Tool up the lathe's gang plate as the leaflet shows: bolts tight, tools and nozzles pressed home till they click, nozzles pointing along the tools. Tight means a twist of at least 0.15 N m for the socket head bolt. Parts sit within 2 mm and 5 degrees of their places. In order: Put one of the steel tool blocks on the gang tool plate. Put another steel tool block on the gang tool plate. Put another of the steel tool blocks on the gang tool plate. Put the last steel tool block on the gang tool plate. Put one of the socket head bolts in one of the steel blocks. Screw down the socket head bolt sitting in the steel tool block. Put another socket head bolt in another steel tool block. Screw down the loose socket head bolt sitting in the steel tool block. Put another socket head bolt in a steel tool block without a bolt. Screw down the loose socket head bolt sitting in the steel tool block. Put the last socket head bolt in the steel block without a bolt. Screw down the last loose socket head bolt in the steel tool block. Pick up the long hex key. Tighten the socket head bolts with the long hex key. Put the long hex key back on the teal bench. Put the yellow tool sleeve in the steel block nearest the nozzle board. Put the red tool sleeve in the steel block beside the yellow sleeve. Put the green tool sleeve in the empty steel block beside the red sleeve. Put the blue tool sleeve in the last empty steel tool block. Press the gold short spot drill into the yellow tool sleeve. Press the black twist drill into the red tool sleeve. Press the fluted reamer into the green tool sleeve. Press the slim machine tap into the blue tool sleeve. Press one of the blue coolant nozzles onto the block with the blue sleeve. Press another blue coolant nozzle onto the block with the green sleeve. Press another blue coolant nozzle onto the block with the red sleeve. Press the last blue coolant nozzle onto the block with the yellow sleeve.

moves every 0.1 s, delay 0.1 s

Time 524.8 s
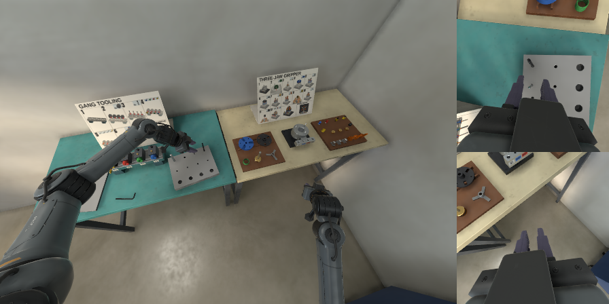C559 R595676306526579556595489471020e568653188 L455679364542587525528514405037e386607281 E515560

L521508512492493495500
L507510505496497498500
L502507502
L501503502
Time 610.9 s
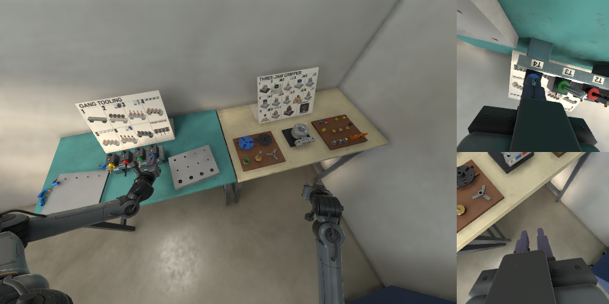C559 R595677306526579555595489471020e568653188 L399682346482540590403508477005e362605252 E515560

L504498505501502499500
L504498505
L504498503
L503497502501503500500
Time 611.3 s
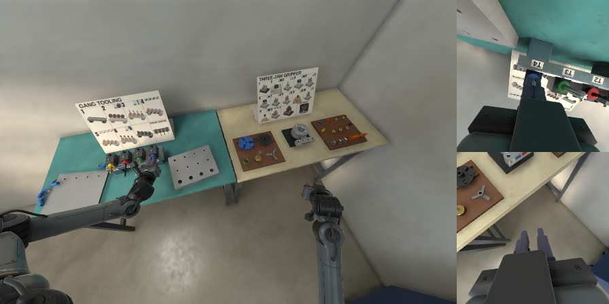C559 R595676306526579555595489471020e568653188 L398682346481540590403508476005e361605252 E515560

L502497500501502501500
L501497501501502501500
L500498502
L500498504
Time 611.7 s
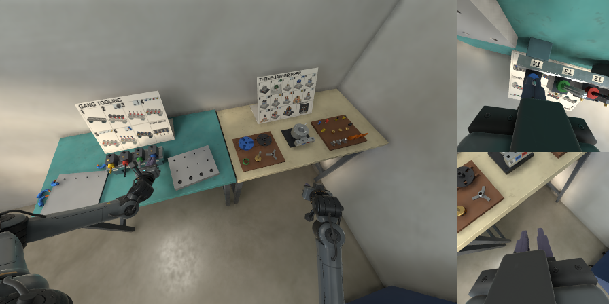C559 R595676306526579556595489471020e568653188 L398682346481541589403506477005e361604251 E515560

hold
L499498505
L500499504
L500499504501501501500
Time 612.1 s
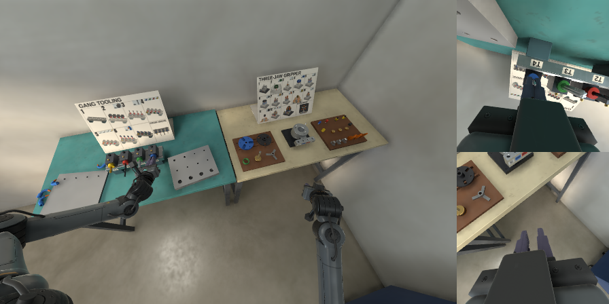C559 R595676306526579555595489471020e568653188 L398682346482540590403506478005e361604252 E515560

L499500504
L499501504
L499502504
L498502504
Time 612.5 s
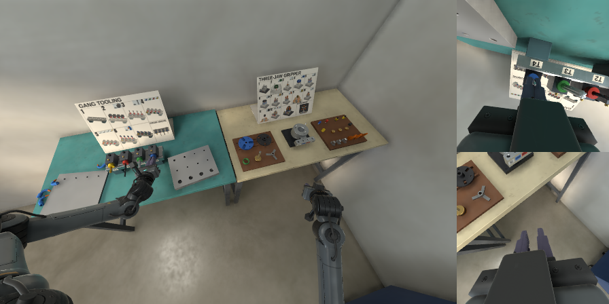C559 R595676306526579555595489471020e568653188 L398682346482539590403506478005e361604252 E515560

L497503503
L497503502
hold
L497501502499500500500
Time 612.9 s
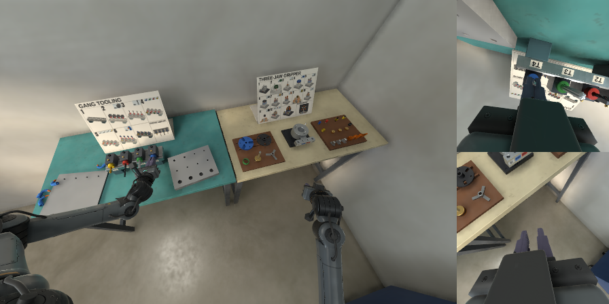C559 R595676306526579556595489471020e568653188 L398682346482539590403506478005e361605251 E515560

L497500502
L497498502500500499500
L498497502
L498497503501500499500
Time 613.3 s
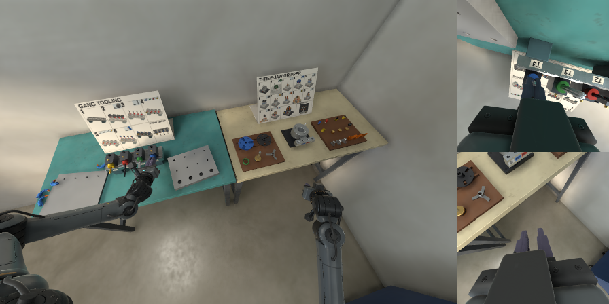C559 R595676306526579556595489471020e568653188 L398682346483540590403508478005e361604251 E515560

L498496503
L498496504501500499500
L498496504502500499500
L497497504
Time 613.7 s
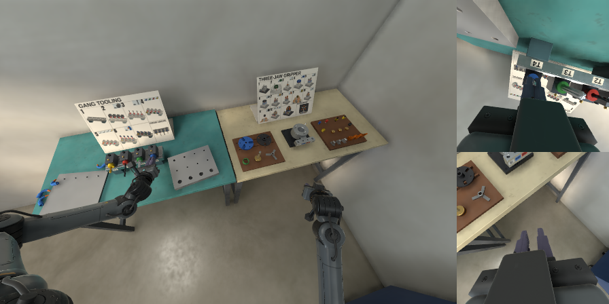C559 R595676306526579555595489471020e568653188 L398682346484541590403510478005e360603251 E515560

hold
L497497505
L497497505502500500500
hold
L497497505502500500500
hold
L496496504
L495496504
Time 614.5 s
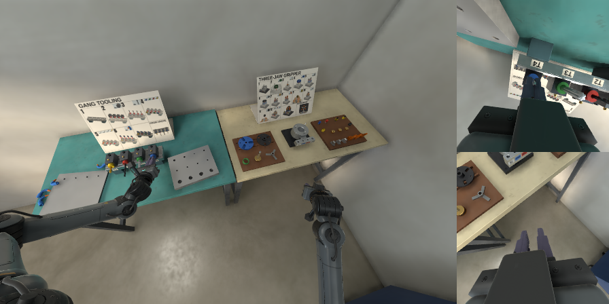C559 R595676306526579555595489471020e568653188 L398682346484540590403511478005e360603251 E515560

L494496504502500500500
L494495504
L493494504
L493493504
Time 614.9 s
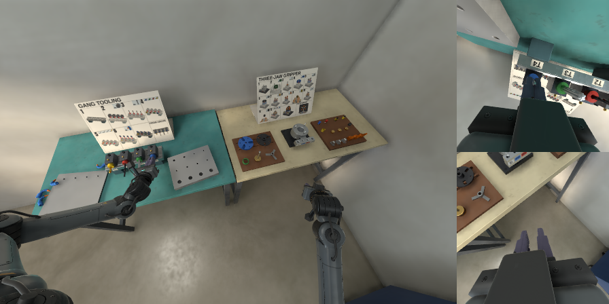C559 R595676306526579555595489471020e568653188 L398682346485541590403512478005e360602251 E515560

L492492504
L491491504
L492491505
L493492506503499500500
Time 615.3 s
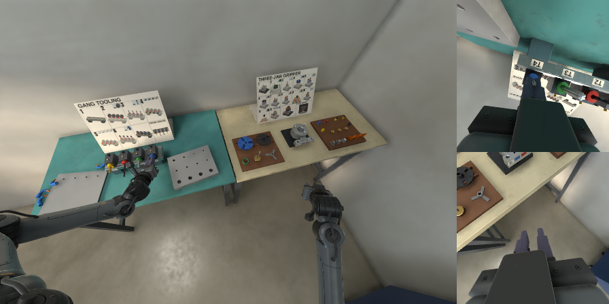C559 R595676306526579555595489471020e568653188 L397682346485541590403512479005e359601251 E515560

L494494507503499499500
L496495507503500499500
L497497507
L497497507
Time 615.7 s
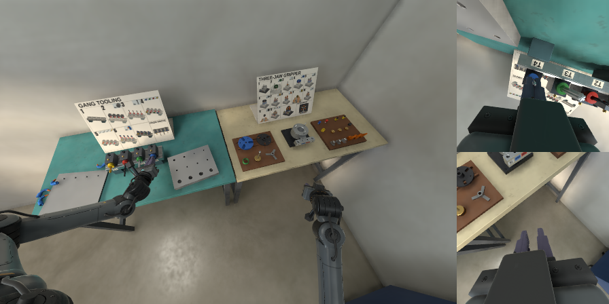C559 R595676306526579555595489471020e568653188 L398682346486541590403514479005e359602251 E515560

L498497507
L498497506
hold
L499496505
hold
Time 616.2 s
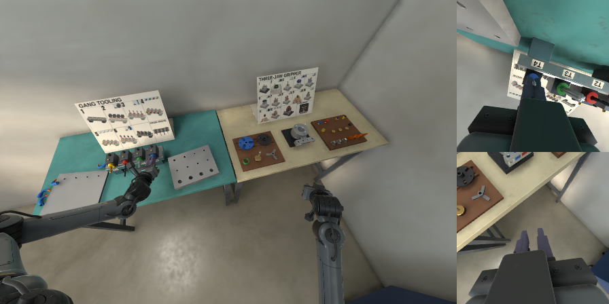C559 R595676306526579555595489471020e568653188 L398682346486540590403514478005e360603251 E515560

L500496506
L501496506
hold
L502496506
L503496506
